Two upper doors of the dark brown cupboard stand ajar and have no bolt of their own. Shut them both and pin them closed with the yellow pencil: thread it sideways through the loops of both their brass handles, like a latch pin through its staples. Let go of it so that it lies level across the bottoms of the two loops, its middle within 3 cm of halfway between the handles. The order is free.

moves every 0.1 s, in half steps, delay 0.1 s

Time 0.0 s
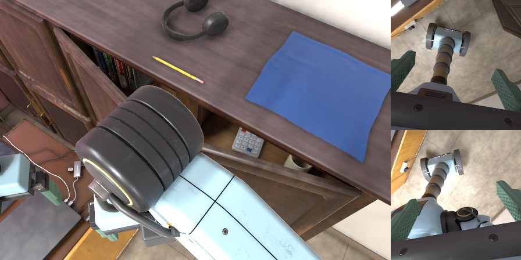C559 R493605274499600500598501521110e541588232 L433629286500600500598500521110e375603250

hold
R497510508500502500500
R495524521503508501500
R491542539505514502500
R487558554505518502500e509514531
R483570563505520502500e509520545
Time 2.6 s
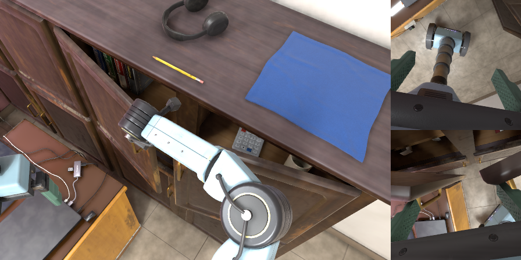C559 R484684356510592539583514446110e529619282 L433629286500600500598500521110e374603250

R539500563530504480500e496514509
R537498560528504481500e497518511
R534496552528504484500e500518509
R528498542520504487500e498518510
R522500534513502491500e497516508
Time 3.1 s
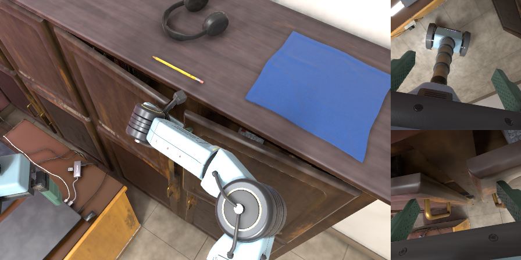C559 R493684371525577559583514447110e528624285 L433629286500600500598500521110e375603250

R516500528511502495500e499514507
R517500525507502496500e498512505
R513500516504500498500e500508504
R504500507
R501498502
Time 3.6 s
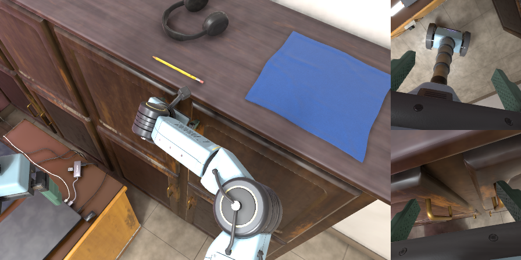C559 R497684376528572563583514447110e527626286 L433629286500600500598500521110e375603250

hold
hold
R495494489499502503500
R486486473497506508460
R481468458497510515460
R480452447496514522460
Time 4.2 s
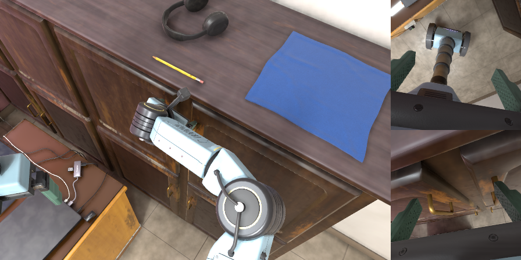C559 R494680371526575561580518443090e529623284 L433629286500600500598500521110e375603250

R484450452493516526460
R491462469492518529460
R495470482491520531473
R501470488491520531500e522504491
R502466490493518530500
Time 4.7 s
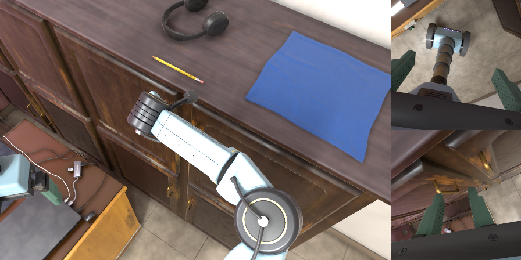C559 R492669362513584552562534429034e535620280 L433629286500600500598500521110e374603250

R503466492493518530500
R504462494493520530500
R506464495493520530500
R505466497493518530500
R506468499493518530500
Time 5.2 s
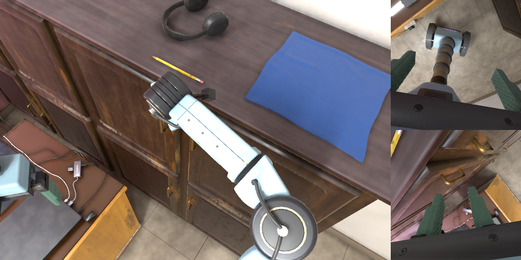C559 R493660361496589545536544418034e540620277 L433629286500600500598500521110e374603250

R510470502493518530500
R511474503493518530500
R513478507493518530500
R514480509493520530500
R514484511493520530500e513518503
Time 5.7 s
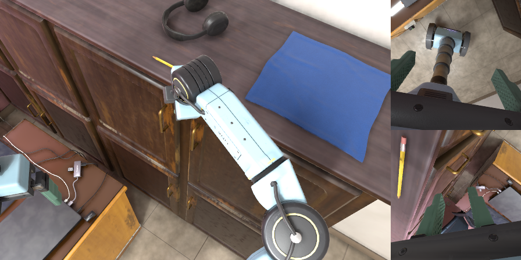C559 R496653362478588542508544411034e543621276 L433629286500600500598500521110e374603250

R516488514493518530500
R520494517493518530500
R521494519493518530500
R522496520493518530500e507508501
R523500522493518530500e506508499
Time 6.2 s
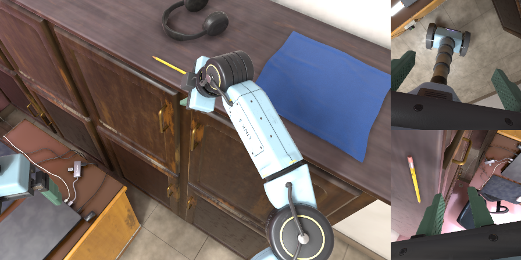C559 R501650366460582541480536409034e546626276 L433629286500600500598500521110e375603249

R523502524493520530500e505510502
R527506527493520530500e505510502
R528506528493518530500e502510504
R527506527493518530500e501512506
R527504527493518530500
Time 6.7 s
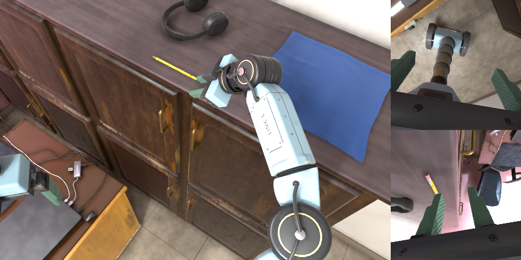C559 R508651374445571544455520413034e547629277 L433629286500600500598500521110e375603250

R528504528493520530500
R524506526494518528500e497516508
R517506525495516525500e495510507
R506508521497512520500e493508508
R495514521498508510500
